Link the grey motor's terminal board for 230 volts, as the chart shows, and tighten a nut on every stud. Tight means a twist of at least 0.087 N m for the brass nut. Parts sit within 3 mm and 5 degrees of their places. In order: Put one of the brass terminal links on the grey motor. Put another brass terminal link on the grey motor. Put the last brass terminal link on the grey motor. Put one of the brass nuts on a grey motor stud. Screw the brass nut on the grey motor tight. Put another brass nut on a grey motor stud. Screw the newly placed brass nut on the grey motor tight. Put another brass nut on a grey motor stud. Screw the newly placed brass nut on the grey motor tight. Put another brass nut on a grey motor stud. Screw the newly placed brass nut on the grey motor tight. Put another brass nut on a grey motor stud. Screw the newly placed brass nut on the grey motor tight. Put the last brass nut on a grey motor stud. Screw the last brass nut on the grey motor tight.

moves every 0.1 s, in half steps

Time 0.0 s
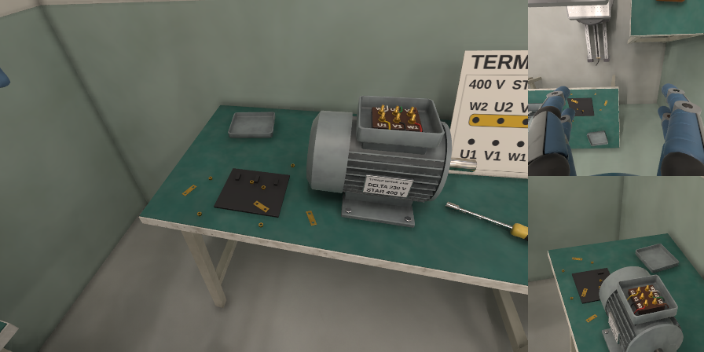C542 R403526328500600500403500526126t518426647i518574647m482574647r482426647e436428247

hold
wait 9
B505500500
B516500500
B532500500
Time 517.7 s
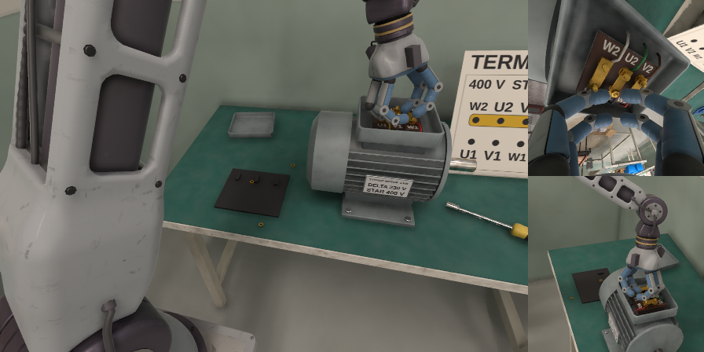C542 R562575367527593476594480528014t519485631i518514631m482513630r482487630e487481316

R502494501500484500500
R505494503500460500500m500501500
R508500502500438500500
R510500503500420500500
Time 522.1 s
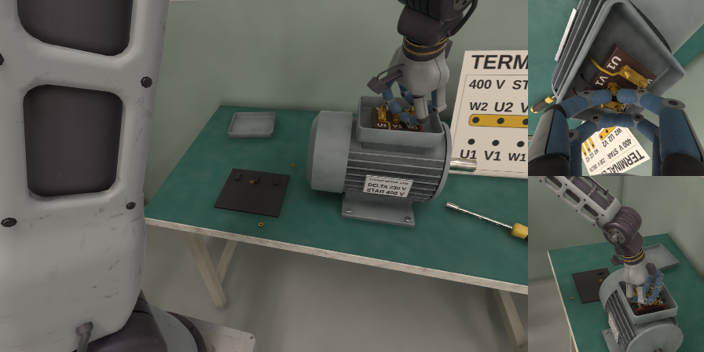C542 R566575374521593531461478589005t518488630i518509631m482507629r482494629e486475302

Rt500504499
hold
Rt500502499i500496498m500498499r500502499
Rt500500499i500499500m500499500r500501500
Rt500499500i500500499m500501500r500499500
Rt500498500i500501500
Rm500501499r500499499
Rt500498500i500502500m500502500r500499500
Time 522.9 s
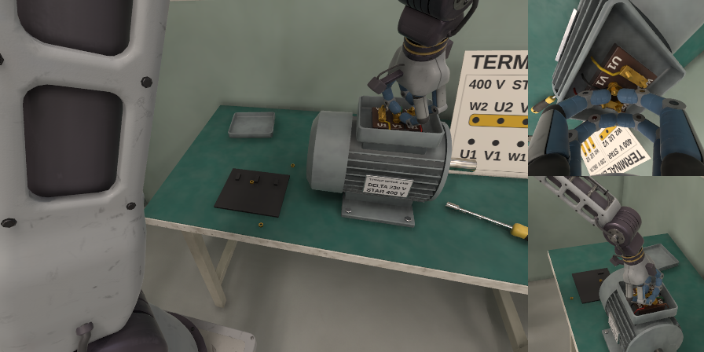C542 R566575374521593531461478590009t518486630i518511631m482509629r482493630e486475302

Rt500498500i500503500m500502500r500498500
Rt500499500m500502500r500497500
Rt500501500i500503500m500504501r500495501
Rt500501500r500495501
R500498500500498500500
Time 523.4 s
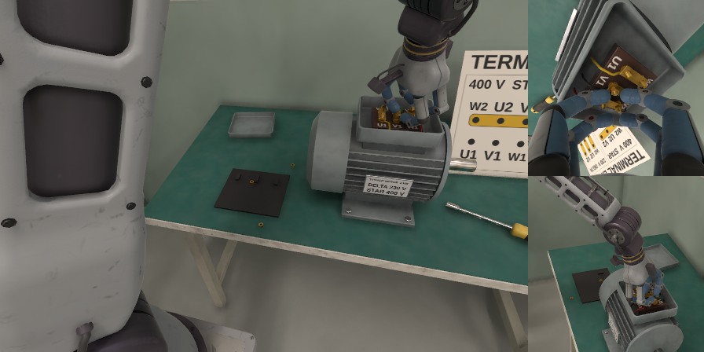C542 R566575374521593531461478589012t518486630i518514631m482512630r482488630e486475302

R499494502498494499500
R499494502495486497500
R497496505488472496500
R494498506485462494500
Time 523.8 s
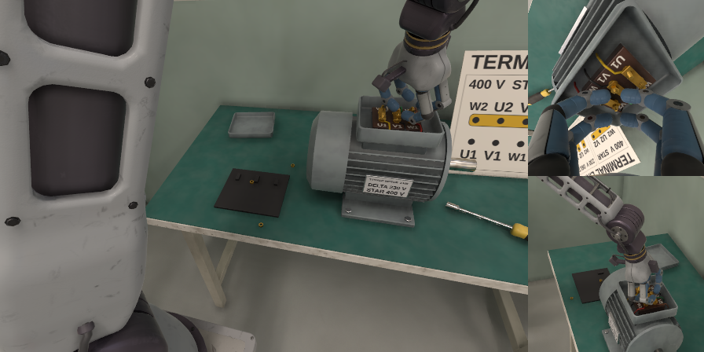C542 R566574374518594529447484584012t518486630i518514631m482513630r482487631e486475303

R494500506485458494500
R495502504487462495500
R498508504492476498500
R499506502498490499500
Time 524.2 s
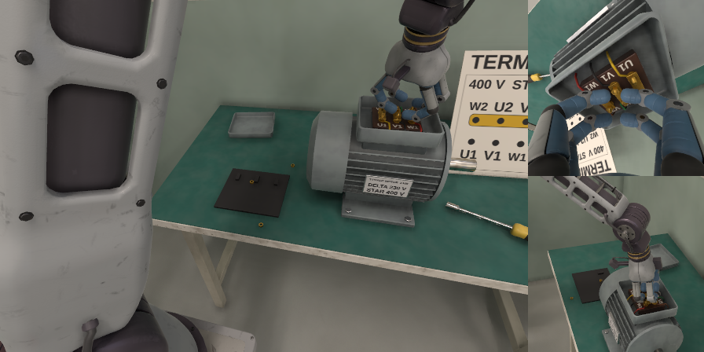C542 R565574375515596526430492570012t518486630i518514631m482513630r482487631e488477305

R500504500500496500500
hold
hold
R497502501t500502500i500498499m500499500r500501500
Rt500506500i500495499m500496500r500505500
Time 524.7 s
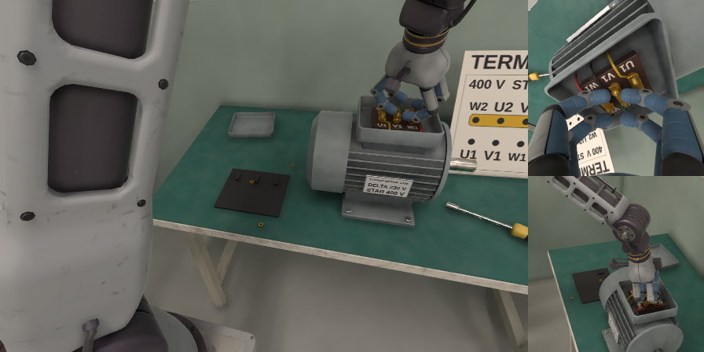C542 R565575375515596526429492570011t518486630i518514631m482513630r482487631e488477305

R498502499i500495500
Rt500499500i500495500m500495500r500505500
Ri500499500m500495500r500505500
Rt500499500r500505500
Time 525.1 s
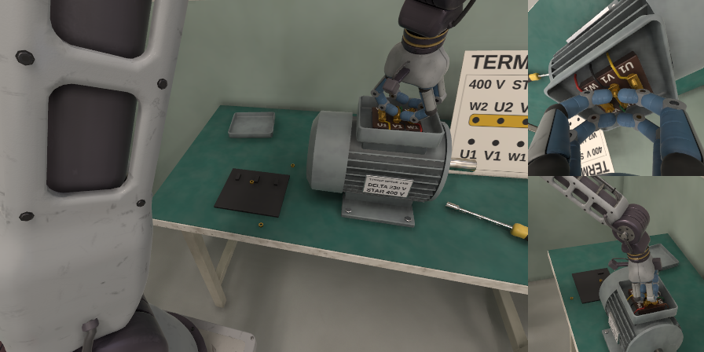C542 R564575375515596526429492570007t518488631i518510631m482508630r482492631e488477305

Rt500501500i500498499m500500499r500501499
Rt500504498i500495497m500497497r500503497
Ri500494497m500496497r500504496
Rt500504498i500493497
R500500500500502500500r500504498
R501500498500510500500
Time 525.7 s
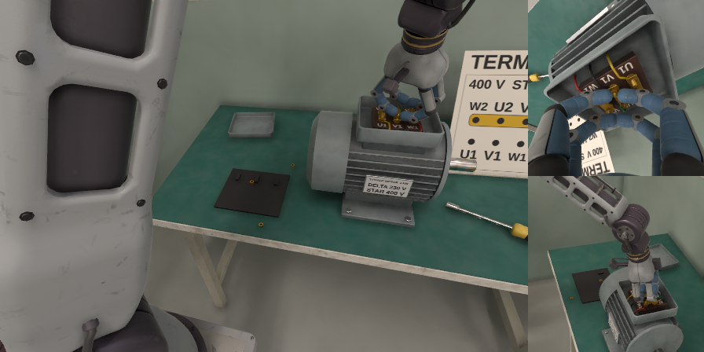C542 R564575375515596525430492571006t518488631i518510631m482507629r482494629e488477305

R503500499502518501500
R504500497504528502500
R505500496504534505500
R505500496508536506500
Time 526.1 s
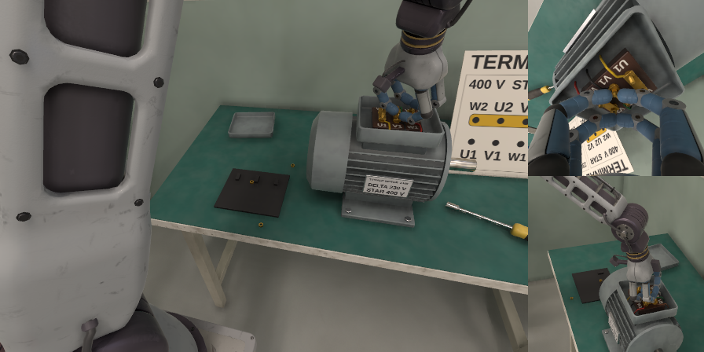C542 R565575374518595525447488584006t518488631i518510631m482507629r482494629e487476304

R503500495509536505500
R503500495510536503500
R501500494510536503500
R501500494509536505500
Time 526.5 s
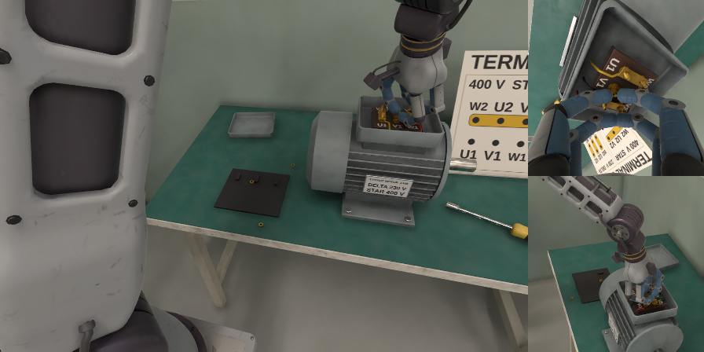C542 R566575373522594526472481594005t518489630i518510631m482507629r482494629e486475303

R501500494505536503500
R500500496504536500500
R500500496503536499500
R500500496500536500500
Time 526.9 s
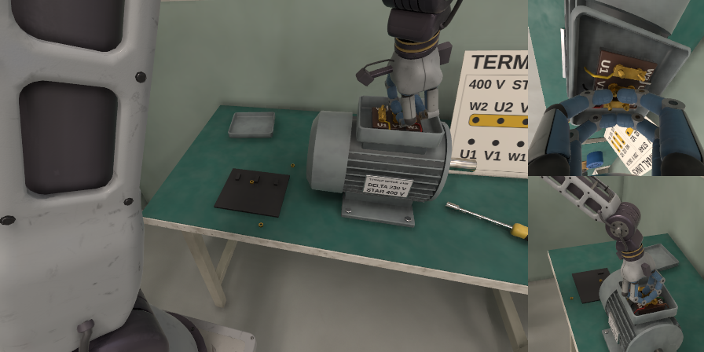C542 R566575372528594522498478597005t518489630i518509631m482507629r482494629e484475303

R500500496499538502500
R499502497500538500500
R499500497500538500500
R497500496500538500500
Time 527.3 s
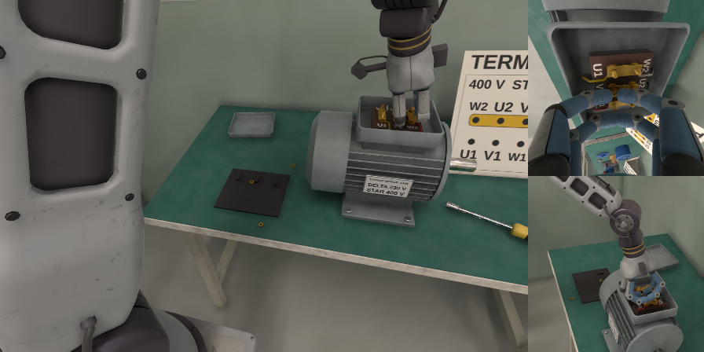C542 R566575371532594513525478594005t518488630i518509631m482507629r482494629e483475304

R497500496500538500500
R497502496500538500500
R497502496500536500500
R496502498501536503500
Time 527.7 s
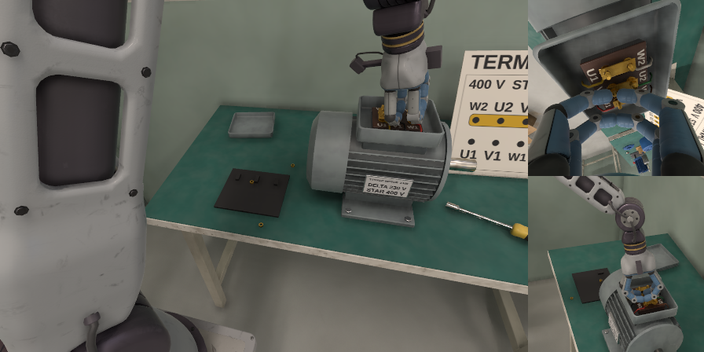C542 R566575369535594504550478584005t518489630i518509631m482507629r482494629e483475306

R496502498501536503500
R496500498500532500500
R498500499500526500500
R500500500500514500500
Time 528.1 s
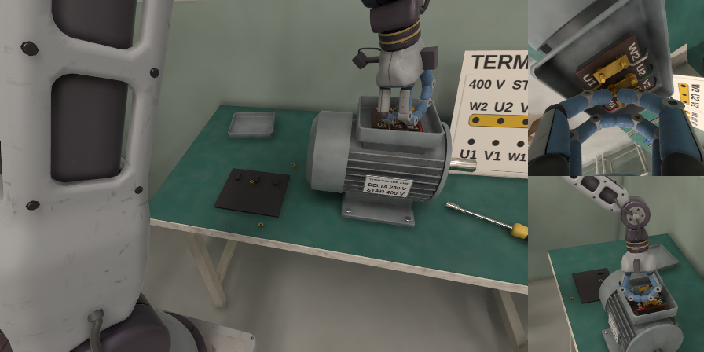C542 R565575368534594497567478571005t518488630i518509631m482507629r482494629e484476309

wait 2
Rt500503499i500495497m500497499r500503499
Rt500501500i500498499m500499500r500501500
Rt500499500i500501500m500501500r500499500
hold
R500502500t500499500i500502500r500499499
Rt500498500i500502500m500501500r500499500
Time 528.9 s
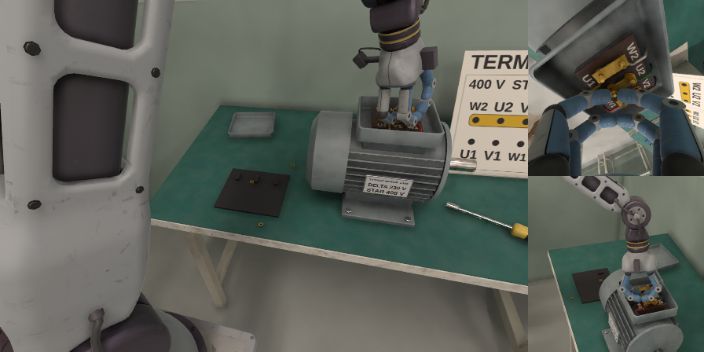C542 R565575369534594497567478571007t518487630i518510631m482508630r482493630e484477309

Rt500496500i500503500m500503500r500497500
Rt500497500i500503500m500504500r500497500
Rt500499500i500503500m500504500r500495500
Rt500502500m500503501
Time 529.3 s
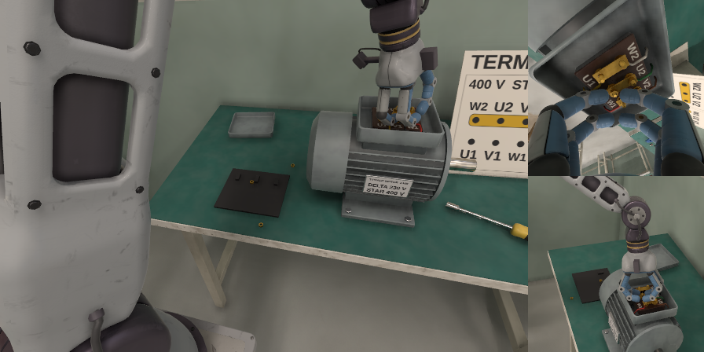C542 R565575369534594497567478571013t518484631i518513631m482512630r482489630e484477309

Rm500502501r500497501
R500496500500494500500
R501492503500482500500
R504494505500456500500m500501500r500499500
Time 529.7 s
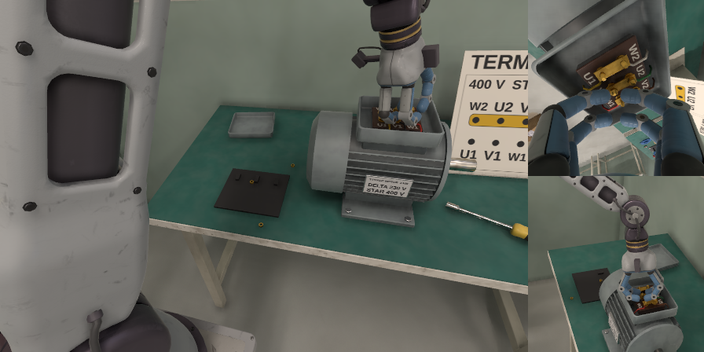C542 R565574369534594500560478577012t518486631i518514631m482513630r482487631e483476308

R505498507500432500500
R505500507501422498500
R506500510501420498500
R504500509498418499500
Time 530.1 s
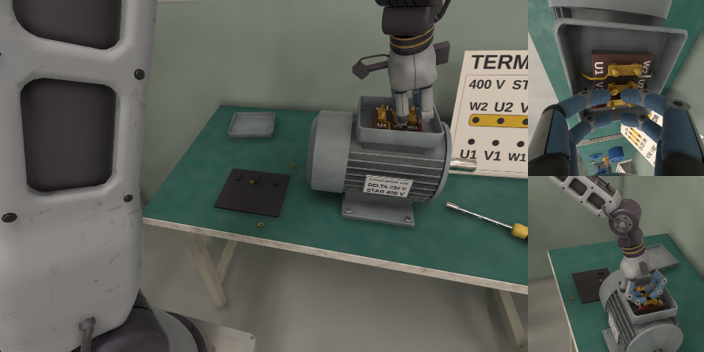C542 R566574371529594519508478597012t518486631i518514631m482514630r482486630e483475304

R503500511492414498500
R501498512488412496500
R497500514485412494500
R495500513484418491500
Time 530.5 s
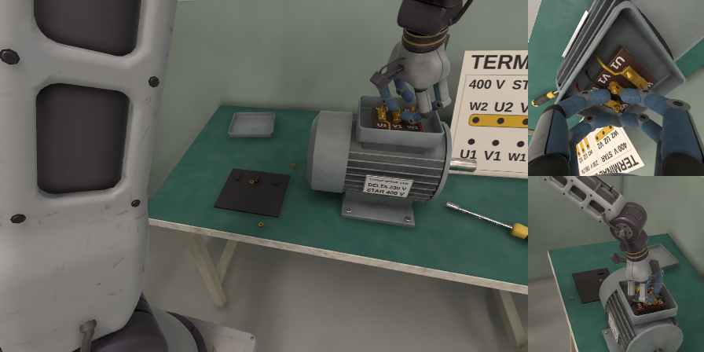C542 R566574374518595525447488584012t518486631i518514631m482514630r482486630e487476304

R495504509489440492500
R498504504496466495500
R499506502498484499500
hold
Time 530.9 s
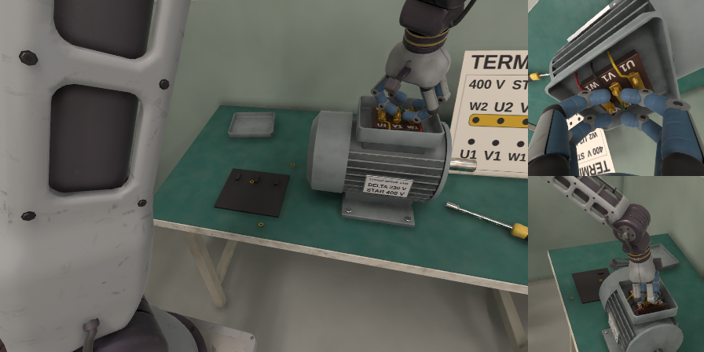C542 R565575375515596525429493570012t518486631i518514631m482514630r482486630e488477305

hold
hold
R498502499t500503500i500497499m500497500r500503500
R496502498t500505500i500494499m500495500r500505500
Rt500505500
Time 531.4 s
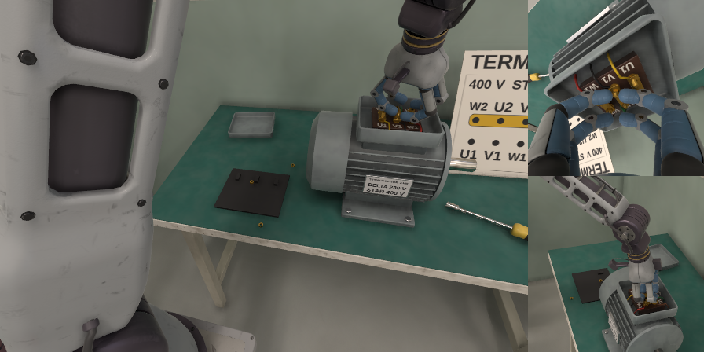C542 R565575375515596525429493570006t518489631i518511631m482511631r482489631e488477305

Rt500501500i500495500m500495500r500505500
R500502500t500499500i500500499m500495500r500505500
Rt500499499i500500499m500495500r500505500
Rt500502498i500496498m500498498r500502498
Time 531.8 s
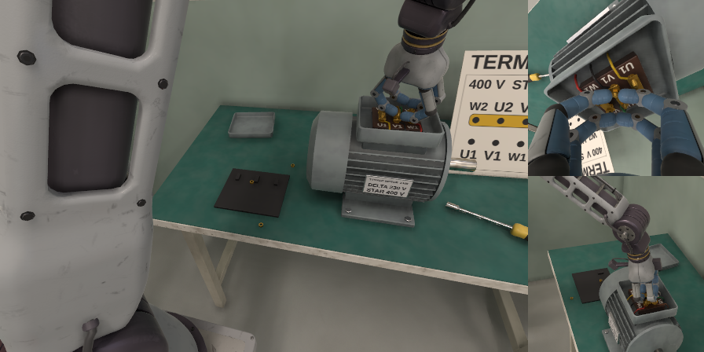C542 R564575375515596525429493570006t518489630i518511631m482506630r482494630e488477305

Rt500504498i500494498m500497497r500503497
Ri500493497
Rm500496498r500504498
R500500500502502501500t500504498r500503498
R501502498502510501500
R502502496502518501500m500497498
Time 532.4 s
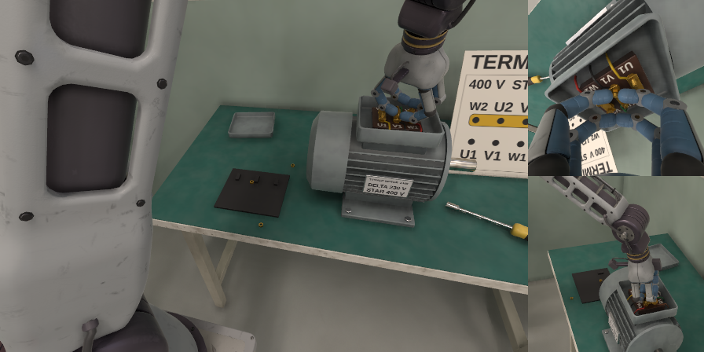C542 R565575375516595525432492573006t518489630i518511631m482506630r482494629e488477305

R502502496504526502500
R503502495505532503500
R503502495506536506500
R503502495508536506500
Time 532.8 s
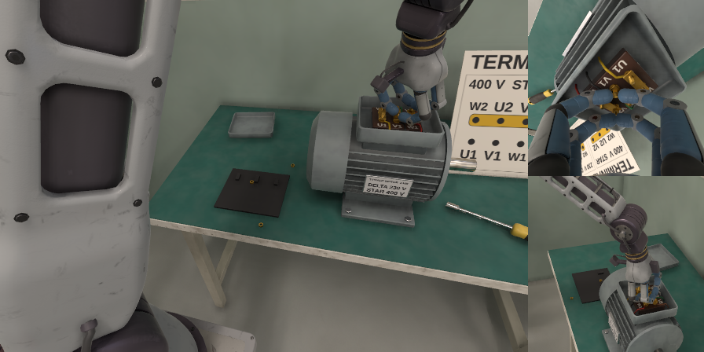C542 R565575374518595525452487587006t518489630i518511631m482506629r482494629e487476304

R501502494509536505500
R501502494510536503500
R501502494510536503500
R501502494508536502500
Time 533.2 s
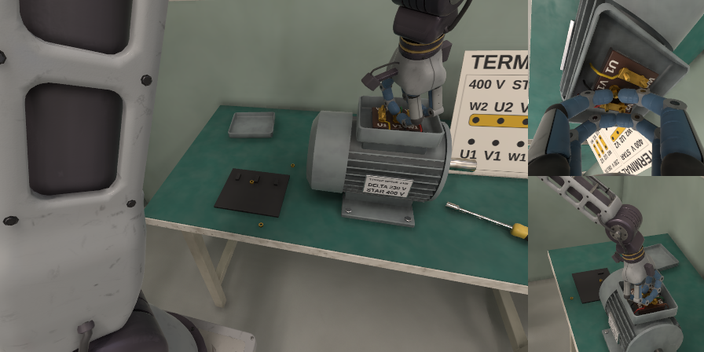C542 R566575373523594526477479595006t518489630i518511631m482506629r482494629e486475303

R503502495504536500500
R502500496502536501500
R500500496500536500500
R500500496500536500500
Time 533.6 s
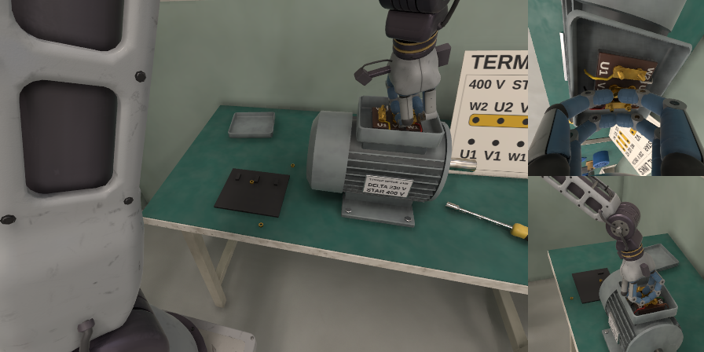C542 R566575371529594520503478597005t518489630i518510631m482506629r482494629e484475303

R500500496500536500500
R499500497500536500500
R497500496500538500500
R497500496500538500500
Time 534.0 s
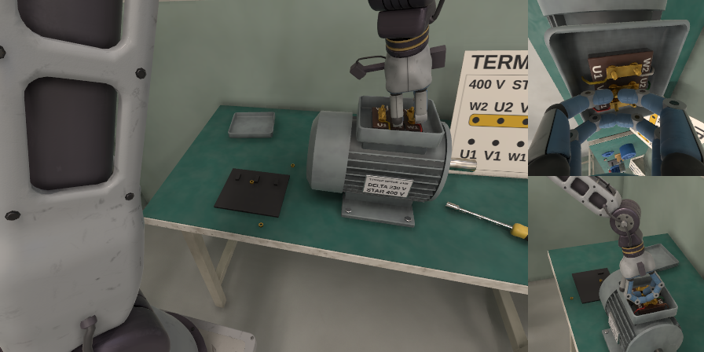C542 R566575370533594512530478593005t518489630i518510631m482506629r482494629e483475304

R497500496499536502500
R497500496499536502500
R497500496500536500500
R496500498500538500500
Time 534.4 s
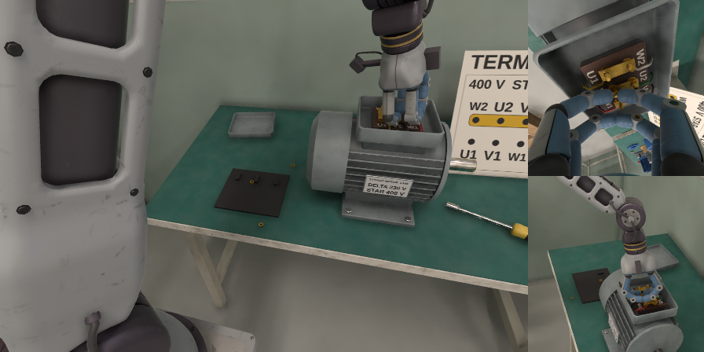C542 R565575369534594502554478581005t518489630i518510631m482506629r482494629e483476307

R496500498500538500500
R496500498500536500500
R496500498500536500500
R496500498500536500500
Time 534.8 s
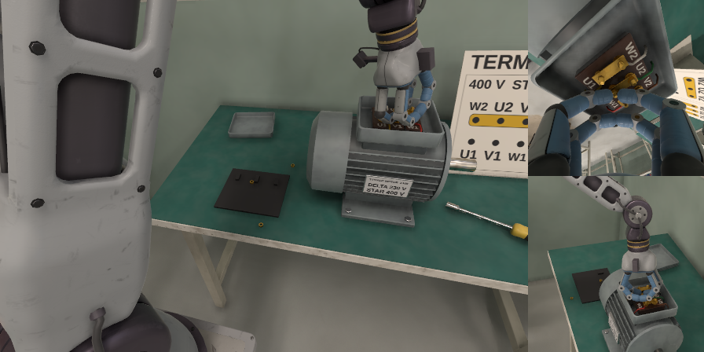C542 R564575368534594493574478563005t518489630i518510631m482506629r482494629e484477310

R496500500500536500500
R496500500499536502500
R496500500501538503500
R495500502502536501500
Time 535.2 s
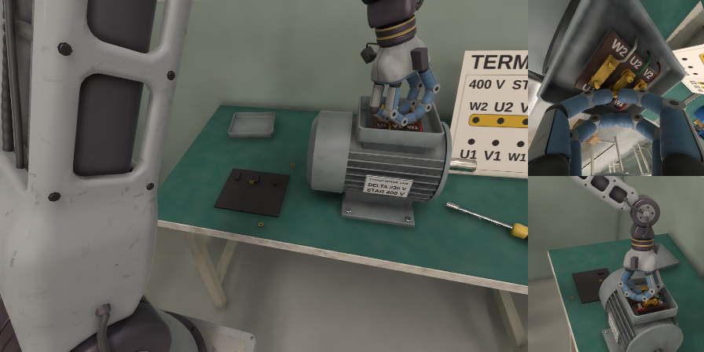C542 R563575367529594484589479541005t518489631i518510631m482506629r482494629e486479313

R496500503500530500500
R496500503500524500500
R499500502500514500500
hold
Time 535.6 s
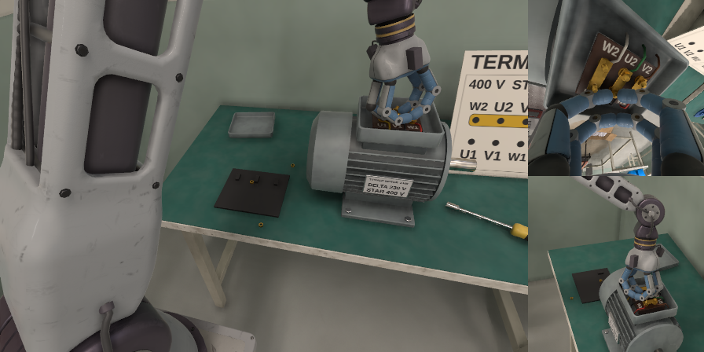C542 R563575367527594480594479527005t518489630i518510631m482506629r482494629e487480315

hold
Rt500503499i500495497m500498499
Rt500501500i500498499m500499500r500501500
Rt500499500i500501500m500501500r500499500
hold
R500502500t500499500i500502500r500499500
Rt500498500i500502500m500501500r500499500
Rt500496500i500504500m500503500r500497500
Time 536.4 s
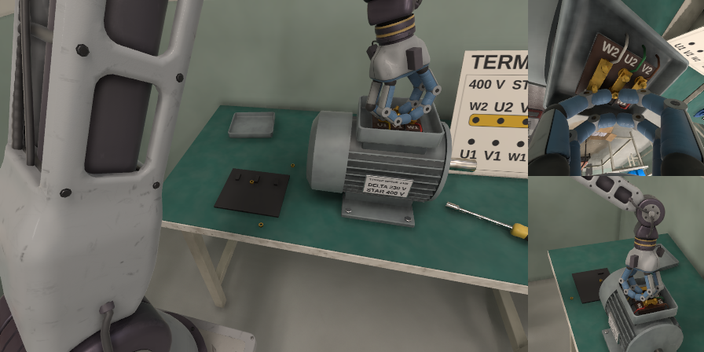C542 R563575368527594480594479527008t518487631i518511631m482508630r482492630e487480315

Rt500496500i500503500
hold
hold
hold
R500496500500494500500
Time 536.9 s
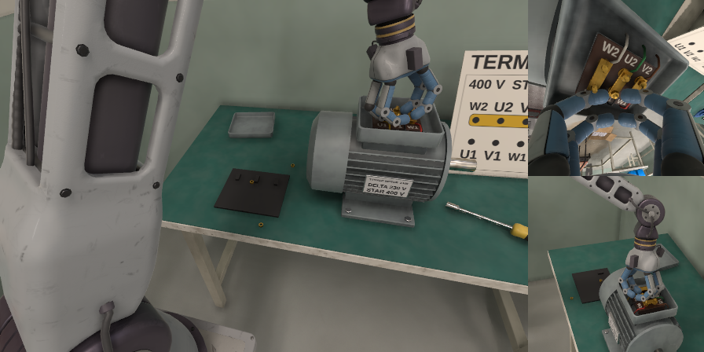C542 R563575368527594480594479528014t518484630i518514631m482510630r482490630e487480315

R502492501500484500500t500501500
R504494500500462500500
R506498501500438500500t500502500m500503500r500498500
R509498505501420498500r500497501
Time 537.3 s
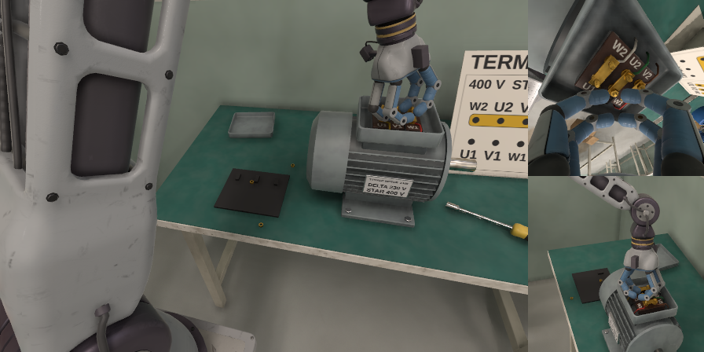C542 R564574368531594488583479552013t518485630i518514631m482511630r482489630e485478312

R510500507501410498500m500503501
R508500506501410498500
R506498506501412498500
R505498507500416500500
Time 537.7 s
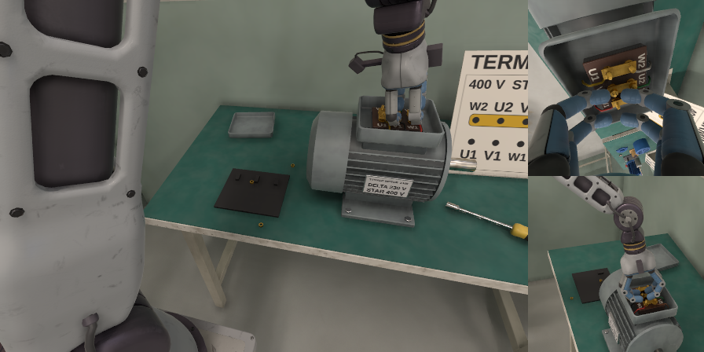C542 R565574370533594510533478592012t518486631i518514631m482513631r482487631e483475305

R502500508498420499500
R502502508496420498500
R502500510490414497500
R500502513485410494500
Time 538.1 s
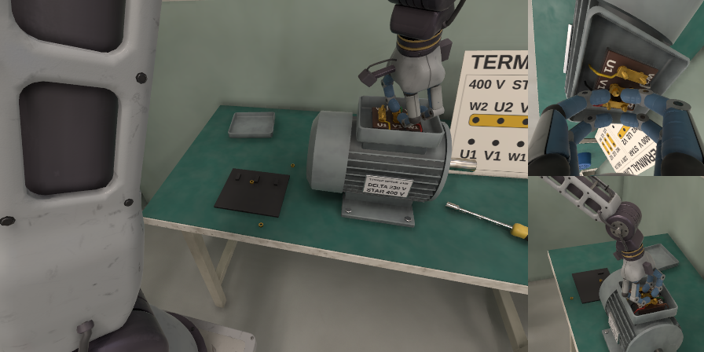C542 R566574372523594524475482595012t518486631i518514631m482513631r482487631e485475303

R495500513484416491500
R495502509488432493500
R495506504493456496500
R499508502497478496500
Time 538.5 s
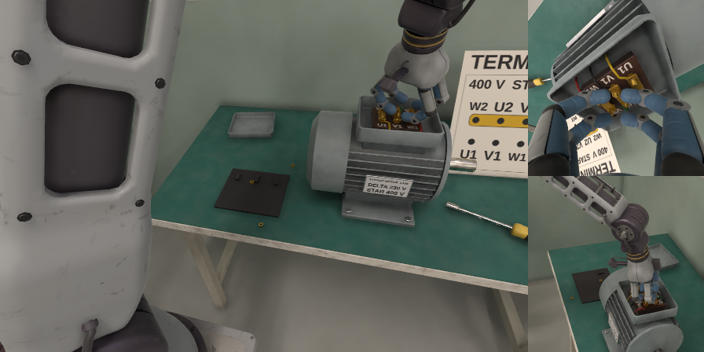C542 R564575375515596525432492572012t518486631i518514631m482513631r482487631e488477304

hold
R499502502500498500500
hold
R500500500
Rt500503500i500497500m500498500r500503500
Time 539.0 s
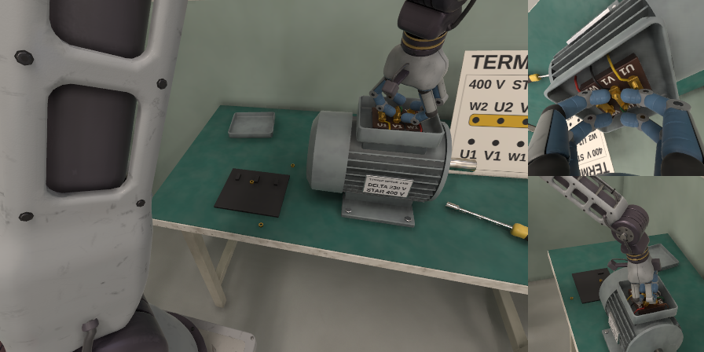C542 R564575375515596526429492570012t518486631i518514631m482513631r482487631e488477305

R502498501t500505500i500495500m500495500r500505500
R501498503t500505500i500495500r500505500
Rt500504500i500495500m500495500r500505500
Rt500499500i500500499m500495500r500505500
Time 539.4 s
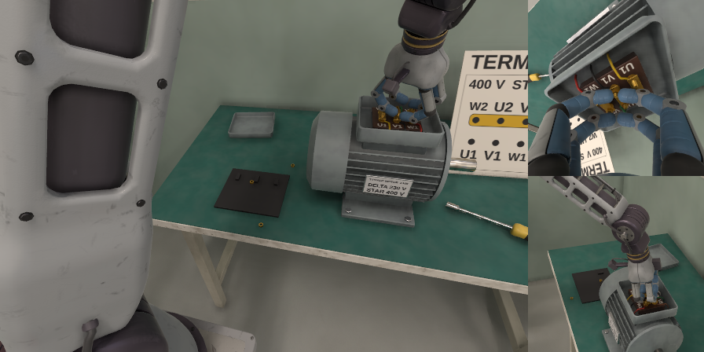C542 R564575375515596526429492570005t518490631i518511632m482508631r482492631e488477305

Rt500500499i500498498m500499499r500501499
Rt500502498i500495497m500497498r500503498
Rt500504498i500494497m500496497r500504497
Ri500494498
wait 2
R500502500500504500500
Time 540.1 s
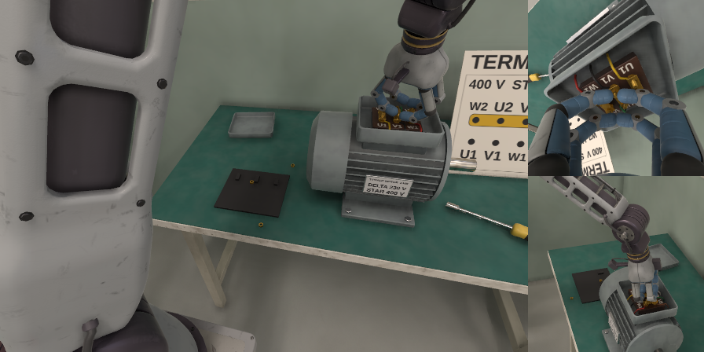C542 R564575375515596526429492570005t518489631i518510631m482507630r482494630e488477305

R500502500500512500500
R503500499502520501500
R504500497505528503500
R504502497507534504500
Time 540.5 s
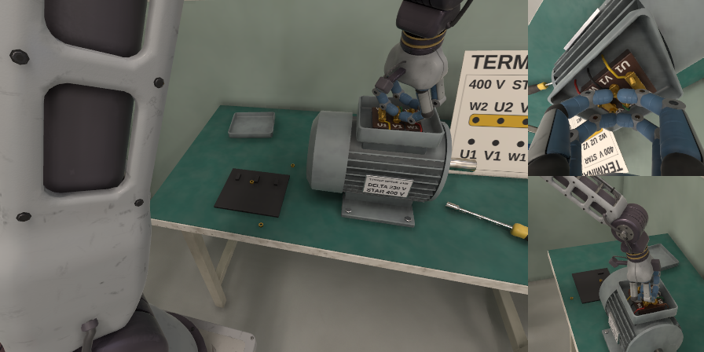C542 R565575374518595525442489581005t518489631i518510631m482507630r482494630e487476304

R503502495506536506500
R503502495508534506500
R503502495509534505500
R503502495510536503500
